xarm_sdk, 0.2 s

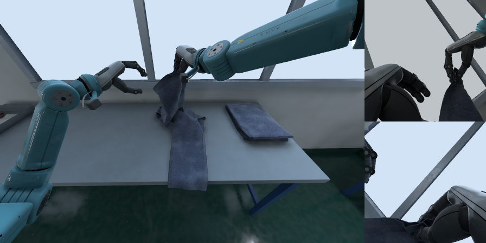R 654 18 405, 58 33 -74, 66 33 67, 0, tips 14 40 125, 21 52 126, 5 51 126. L 588 150 382, 53 -61 -59, -58 24 -77, 47, tips 15 -16 124, 21 -78 125, 4 -78 125. Base. Head 0 40. Camera 159 0 557, 77 0 -64, 0 -100 0
right.set_servo_cartesian([654.0, 18.1, 404.9, 137.8, -1.5, 117.9])
right.set_gripper_position(0)
right.move_thumb(14.1, 40.3, 125.0)
right.move_index(20.9, 51.6, 126.0)
right.move_middle(5.1, 50.8, 125.6)
left.set_servo_cartesian([588.0, 150.4, 382.3, -127.3, -13.0, -128.9])
left.set_gripper_position(412)
left.move_thumb(14.9, -16.2, 124.2)
left.move_index(21.0, -77.6, 125.3)
left.move_middle(4.1, -78.0, 125.3)
base.move(0.0, 0.0, 0.0)
head.move(0.0, 40.0)

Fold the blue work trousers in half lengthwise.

right.set_servo_cartesian([650.9, 16.4, 404.9, 137.3, -1.2, 119.5])
right.move_thumb(18.8, 72.1, 109.6)
right.move_index(19.3, 30.5, 116.0)
right.move_middle(5.0, 40.2, 119.8)
left.set_servo_cartesian([591.0, 155.7, 378.1, -130.2, -20.9, -127.0])
left.set_gripper_position(420)
left.move_thumb(14.9, -15.2, 124.2)
left.move_index(21.0, -77.8, 125.2)
left.move_middle(4.2, -78.0, 125.2)
base.move(0.1, 0.0, 0.0)
